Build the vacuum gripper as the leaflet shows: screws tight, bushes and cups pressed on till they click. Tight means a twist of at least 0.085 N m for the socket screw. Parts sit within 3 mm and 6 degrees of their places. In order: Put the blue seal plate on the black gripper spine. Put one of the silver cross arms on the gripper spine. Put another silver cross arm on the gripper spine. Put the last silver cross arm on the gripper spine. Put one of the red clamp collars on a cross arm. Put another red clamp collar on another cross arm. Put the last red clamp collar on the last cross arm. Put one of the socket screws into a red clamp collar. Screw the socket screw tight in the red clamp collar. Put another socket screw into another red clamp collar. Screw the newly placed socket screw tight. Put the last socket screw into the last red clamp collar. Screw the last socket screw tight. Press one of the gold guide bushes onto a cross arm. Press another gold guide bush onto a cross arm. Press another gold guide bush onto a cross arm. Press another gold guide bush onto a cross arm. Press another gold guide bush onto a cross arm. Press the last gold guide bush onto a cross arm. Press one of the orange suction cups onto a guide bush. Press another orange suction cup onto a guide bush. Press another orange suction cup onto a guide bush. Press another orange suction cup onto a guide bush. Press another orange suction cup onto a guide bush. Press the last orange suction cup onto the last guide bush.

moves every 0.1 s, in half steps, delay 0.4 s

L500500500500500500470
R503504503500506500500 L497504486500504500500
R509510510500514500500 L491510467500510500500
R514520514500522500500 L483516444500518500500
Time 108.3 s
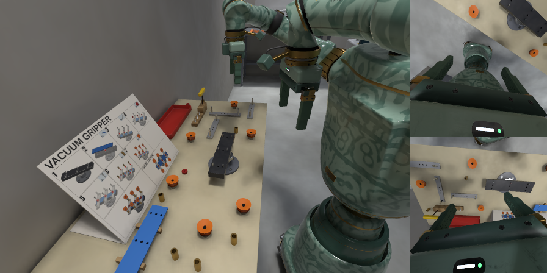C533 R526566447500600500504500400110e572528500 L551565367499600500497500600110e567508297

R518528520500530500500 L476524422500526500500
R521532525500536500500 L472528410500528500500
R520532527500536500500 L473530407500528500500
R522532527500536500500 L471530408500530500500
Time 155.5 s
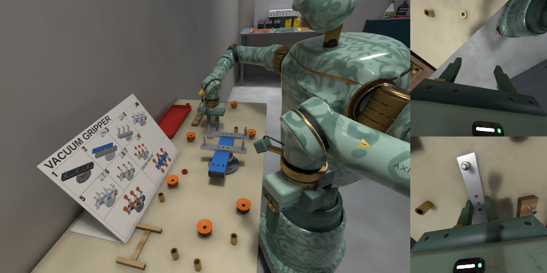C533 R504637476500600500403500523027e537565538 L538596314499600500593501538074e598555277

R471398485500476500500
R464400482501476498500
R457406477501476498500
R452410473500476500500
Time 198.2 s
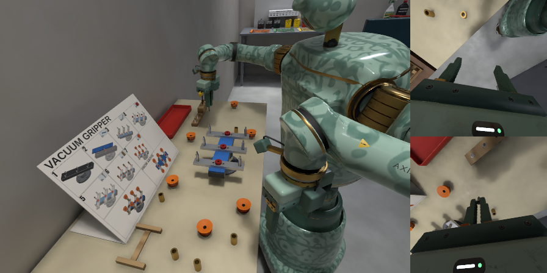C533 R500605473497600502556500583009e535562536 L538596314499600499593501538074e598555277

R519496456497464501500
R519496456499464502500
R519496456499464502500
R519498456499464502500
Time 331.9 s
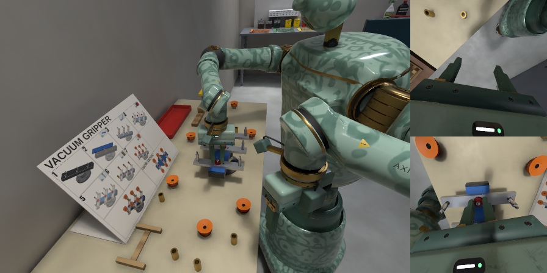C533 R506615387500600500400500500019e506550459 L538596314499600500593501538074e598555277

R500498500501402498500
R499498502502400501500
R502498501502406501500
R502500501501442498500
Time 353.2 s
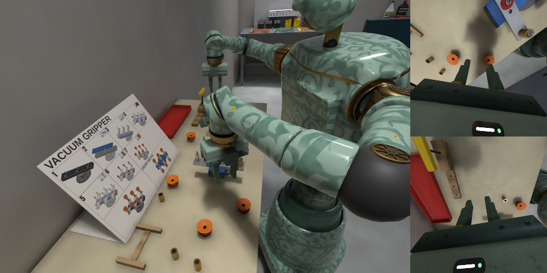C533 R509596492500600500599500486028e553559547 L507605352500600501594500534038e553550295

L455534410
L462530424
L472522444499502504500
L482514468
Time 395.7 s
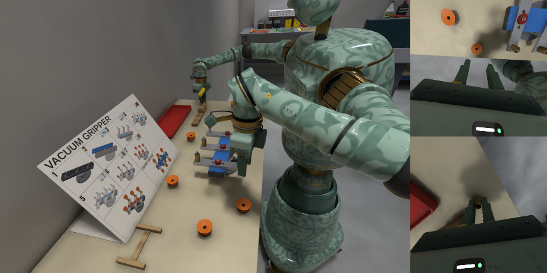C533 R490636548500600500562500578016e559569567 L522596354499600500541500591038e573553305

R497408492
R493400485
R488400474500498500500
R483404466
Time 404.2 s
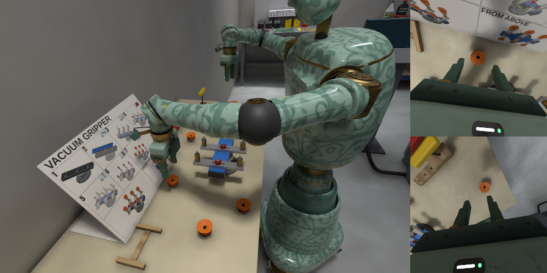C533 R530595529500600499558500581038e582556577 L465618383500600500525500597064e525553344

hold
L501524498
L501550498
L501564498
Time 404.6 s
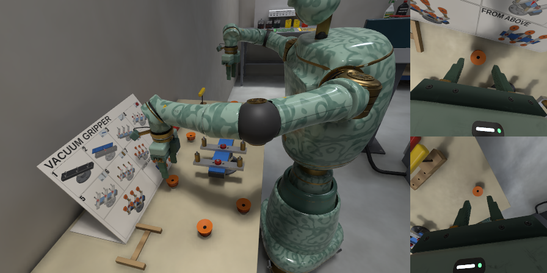C533 R531596535500600500558500581038e587557578 L465618382500600500525500597064e525553344

L502564501
L502550501
L501532498499498502500
L501514498
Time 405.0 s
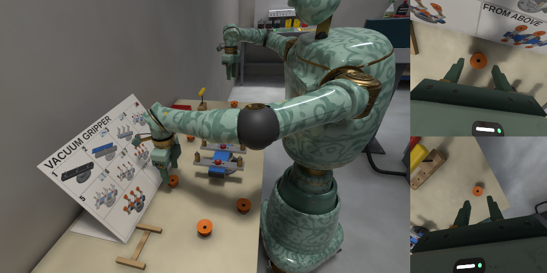C533 R531596535501600500558500581038e587557578 L465626382500600500525500597064e525556344

hold
hold
L500500500500500500460
L500500500500500500460
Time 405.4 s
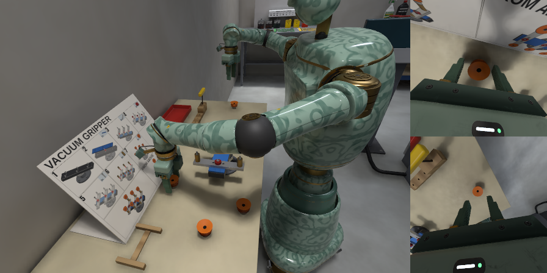C533 R531596535501600500558500581038e587557578 L465636382500600500524500597064e524562345

L502498501500502500460
L502498501500502500490
L500488500500500500490
L502468501500498500490e501476496
L506444502500500500490
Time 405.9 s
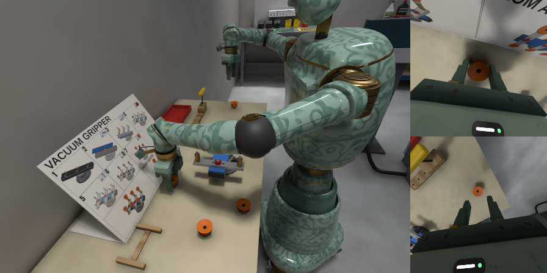C533 R531596535501600500558500581038e587557578 L465636382500600500524500597041e524563345

L512422509500500500490
L520412520500500500490
L529414532499500497490
L538422542
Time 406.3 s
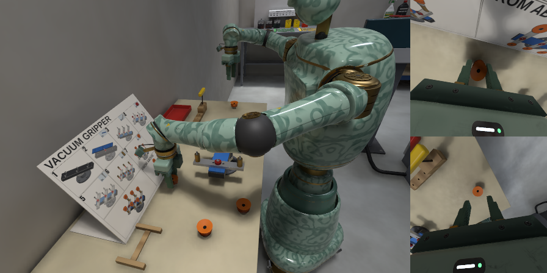C533 R531596535501600500558500581038e587557578 L465633382499600500524500597030e524560345

L547432552
L555442559
L559452565
L562462568
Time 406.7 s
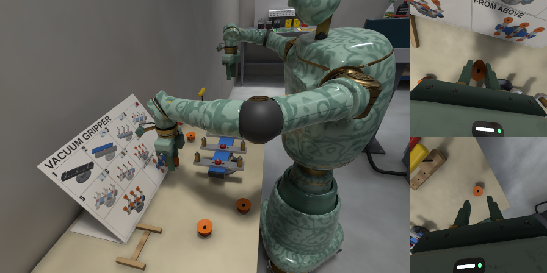C533 R531596535501600500558500581038e587557578 L469615387499600500525501597027e526550343

L562472568501498498500
L555480559
L541488543
L524494526
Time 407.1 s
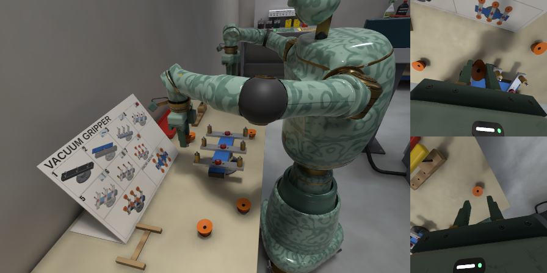C533 R531596535501600500558500581038e587557578 L480602399499600499525501597027e527541345

L511498511
hold
hold
hold
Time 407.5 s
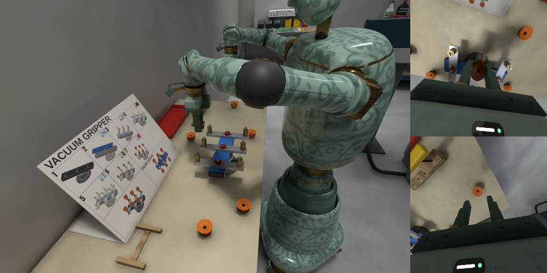C533 R531596535501600500558500581038e587557578 L491597412499600499524501597027e526535350

hold
L502518501501500503500
L506538500503500503500
L504536500
L503524499
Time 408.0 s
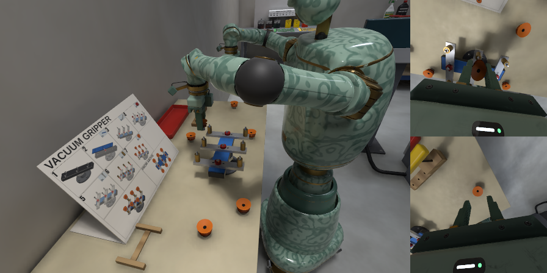C533 R531596535501600500558500581038e587557578 L492597413500600500524500597027e526535350

L502518501
L500516500
hold
hold
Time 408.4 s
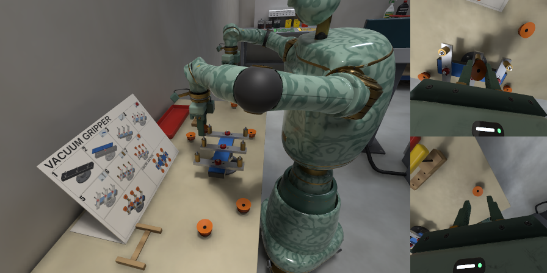C533 R531596535501600500558500581038e587557578 L493603413498600501524500597027e526538349

L500510500
L500508500502500501490
L500500500501500503490
L500498500499500502490
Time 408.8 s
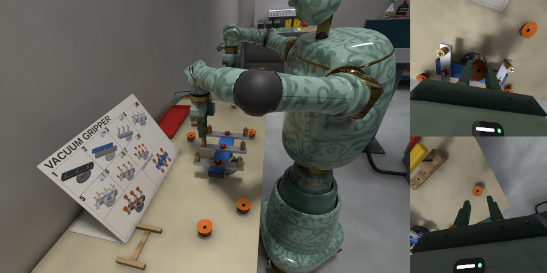C533 R532596535500600500558500581038e587557578 L493605413498600501524500597028e525539349

L500498500500500500490
L500498500500500500490
L500498500500500500490
L499498502502500501490
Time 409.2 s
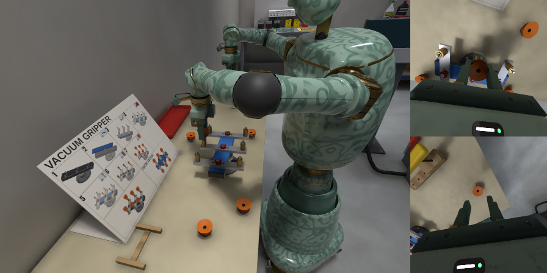C533 R531596535501600500558500581038e587557578 L493606413498600501524500597034e525540349

hold
hold
L500506500
L500512500
L500516500
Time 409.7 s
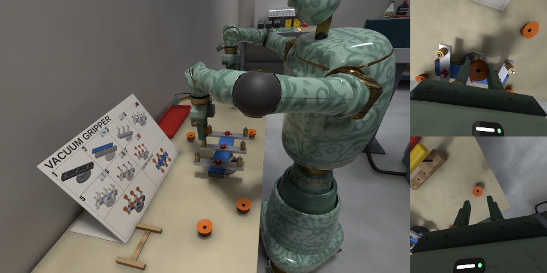C533 R531596535501600500558500581038e587557578 L493606413498600501524499597036e525540349

L497520501500500500500
L500522500
hold
hold
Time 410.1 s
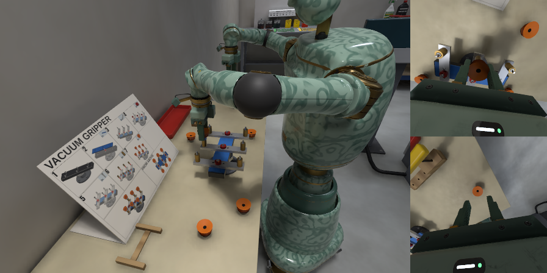C533 R532596535500600500558500581038e587557578 L493607413498600501524499597037e525541348

hold
L500514500
L500508500
L500500500
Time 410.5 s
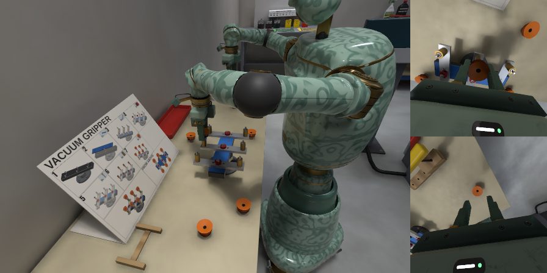C533 R532596535500600500558500581038e587557578 L493607413498600501524500597038e525541349

L500496500
L499494502
hold
hold
R500500500500500500526 L500494500502500501526
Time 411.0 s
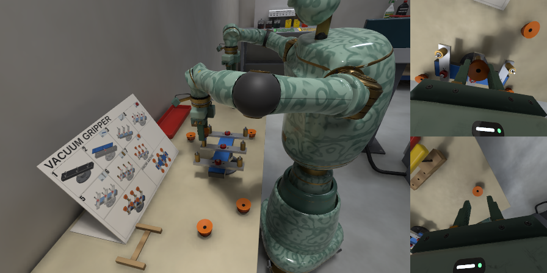C533 R531596535501600500558500581038e587557578 L493607413498600501524500597038e525541349

hold
L500498500502500501500
L500500500
R500500496 L501498498
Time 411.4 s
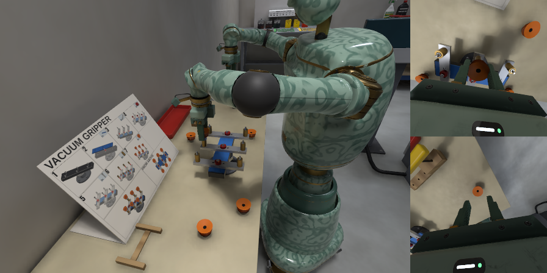C533 R531596535501600500558500581038e587557578 L493607413499600500524500597038e525540349

R490504481 L503478499
R477508464 L503458499
R462514441 L508442486
R452520424 L516438470
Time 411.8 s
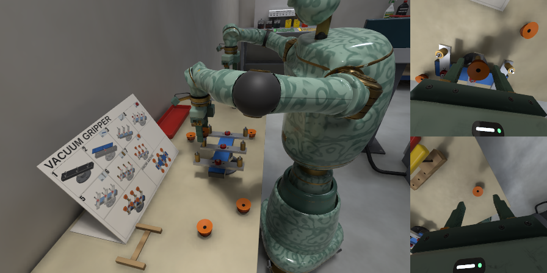C533 R531596535501600500558500581064e587557578 L493606413498600501524499597064e525540349

R446522416 L528452442
R446522416 L539472419
R446520416499500502500 L545486408499500497500
R446520416 L546496406
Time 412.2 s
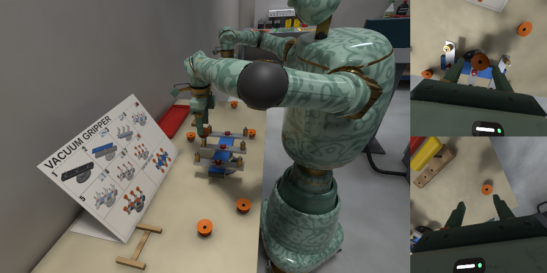C533 R525599525501600500558499581064e577557576 L494596411498600501524499597064e527536347

R446522418 L548504407
R446522418 L548508407
R446522416 L546510406497500497500
R446522416 L546512406
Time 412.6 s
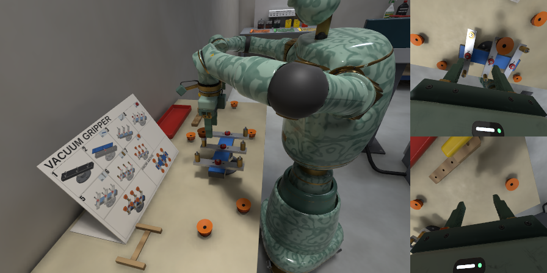C533 R513604506501600500558499581064e556560566 L502590394498600501524499597064e538533333

R444522417 L545516408
R444522417 L543516414
R446522418 L534512432
R446520418 L524510453
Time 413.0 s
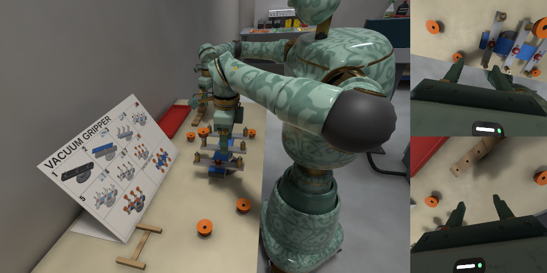C533 R501609487501600500558499581064e540563550 L513592373498600501524499597064e554539316

R445520419 L513506477
R447520425
R459516440
R472510460
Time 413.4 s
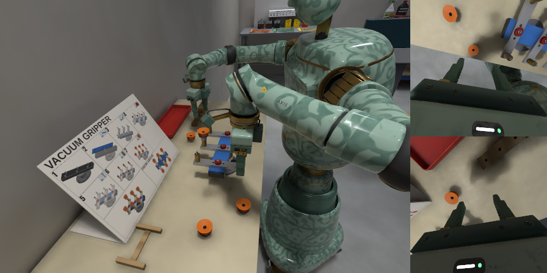C533 R489614468502600500558499581064e529565531 L521595357499600501524500597064e571549306

R486504482
R495500496
hold
hold
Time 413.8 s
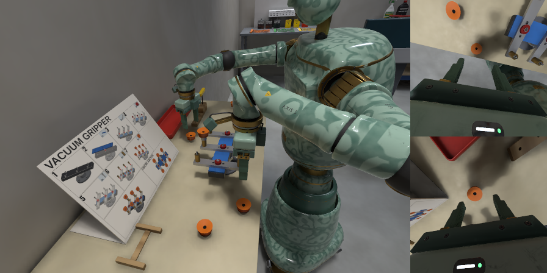C533 R479618453502600500558499581064e523566512 L522596355499600500524500597064e573551305

R502522501499500502500
R501548503
R501564503501500503500
R501564503
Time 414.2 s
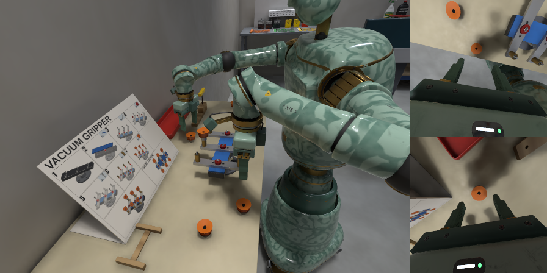C533 R478618452501600500558500581064e523566508 L522596355499600500524500597064e573551305

R502550501499500502500
R500532500
R500516500
hold
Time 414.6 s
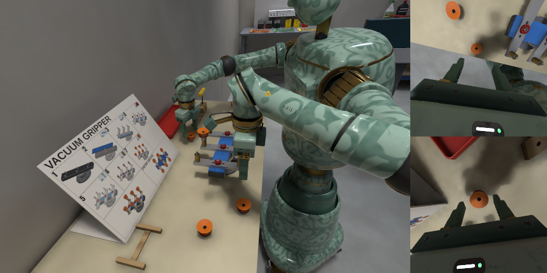C533 R478629452500600500558500581064e524571509 L522596355499600500524500597064e573551305

hold
R502498501
hold
hold
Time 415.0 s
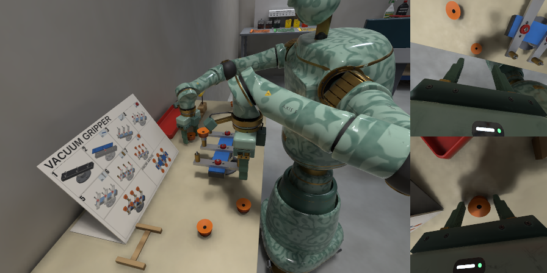C533 R478636452499600500558501581064e524576508 L522596355499600500524500597064e573551305

R502498501500500500460
R502500501500500500460
R500500500500500500460
R500500500500500500490
R500496500500500500490
R500478500500500500490
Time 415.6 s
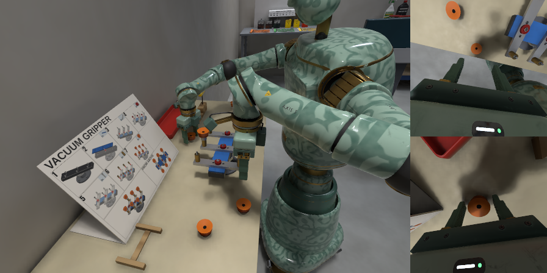C533 R478636452499600500558501581046e524576508 L522596355499600500524500597064e573551305

R503454499500500500490
R508430497500502500490
R514412492500502500490
R523406483500502500490e496454500
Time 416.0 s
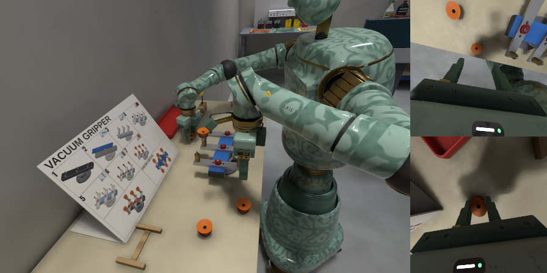C533 R478635452499600500558501581030e524576508 L522596355499600500524500597064e573551305

R536410473
R548420464501502498500
R557430457
R563444451500502500500
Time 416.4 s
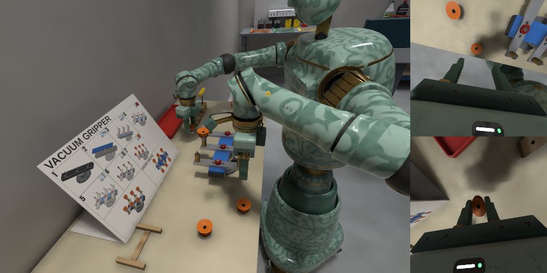C533 R479621451499600500559501581027e523568510 L522596355499600500524500597064e573551305

R566458450
R553472460
R538486472
R520494486
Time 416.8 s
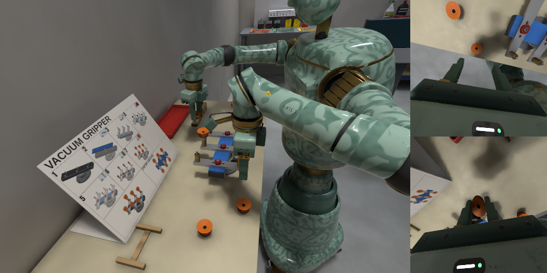C533 R489603444499600500560501580027e523558508 L522596355499600500524500597064e573551305

hold
hold
hold
hold
